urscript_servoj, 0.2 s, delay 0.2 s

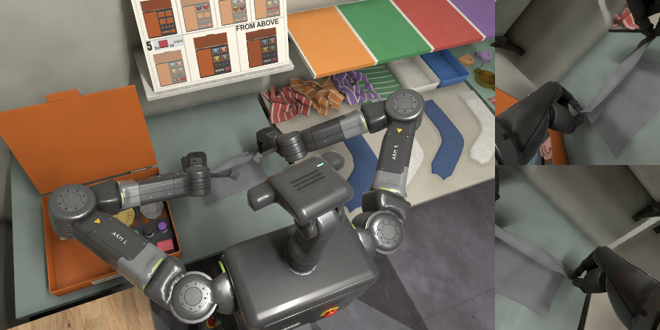R joints 115 40 -122 127 -134 63 -84, 460 -124 900, 8 0 -100, 99 11 8, 0, tips 11 42 124, 18 50 125, 6 45 62, -10 43 56, -22 42 51. L joints 102 41 -110 129 39 -71 91, 447 99 890, 12 0 -99, -98 19 -12, 0, tips 15 -39 122, 17 -54 124, 7 -45 63, -10 -43 56, -22 -42 51. Torso joints 250. Base. Camera -114 215 1901, 46 -23 -86, -34 -94 7
servoj([2.0102, 0.6977, -2.1337, 2.2113, -2.3439, 1.1032, -1.4632]) # right
rq_move(255) # right
set_thumb([0.011, 0.042, 0.124]) # right
set_index([0.018, 0.050, 0.125]) # right
set_middle([0.006, 0.045, 0.062]) # right
set_ring([-0.010, 0.043, 0.056]) # right
set_little([-0.022, 0.042, 0.051]) # right
servoj([1.7871, 0.7140, -1.9264, 2.2487, 0.6836, -1.2351, 1.5826]) # left
rq_move(255) # left
set_thumb([0.015, -0.039, 0.122]) # left
set_index([0.017, -0.054, 0.124]) # left
set_middle([0.007, -0.045, 0.063]) # left
set_ring([-0.010, -0.043, 0.056]) # left
set_little([-0.022, -0.042, 0.051]) # left
set_torso([0.250])
set_base([0.000, 0.000, 0.0000])

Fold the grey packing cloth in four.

servoj([1.9327, 0.7198, -2.1650, 2.3370, -2.5533, 1.2140, -1.3224]) # right
set_thumb([0.017, 0.055, 0.120]) # right
set_index([0.019, 0.038, 0.120]) # right
set_middle([0.006, 0.045, 0.063]) # right
set_little([-0.021, 0.041, 0.052]) # right
servoj([1.6984, 0.6990, -1.9763, 2.3557, 0.4478, -1.3580, 1.7205]) # left
set_thumb([0.016, -0.045, 0.121]) # left
set_index([0.018, -0.048, 0.122]) # left
set_ring([-0.010, -0.042, 0.056]) # left
set_little([-0.021, -0.041, 0.052]) # left
set_base([0.000, 0.000, -0.0001])
